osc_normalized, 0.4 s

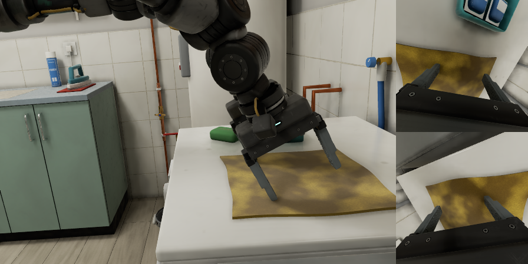R 746 -92 41, 44 0 -90, -90 0 -44, 100. L 745 80 43, 43 0 -90, 90 0 43, 100. Camera 594 -564 266, -2 96 -28, 100 0 -7

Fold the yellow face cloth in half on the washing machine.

[-0.180, -0.001, -0.041, 0.003, 0.241, 0.000, -0.82, -0.176, -0.002, -0.055, -0.010, 0.243, -0.003, -0.82]
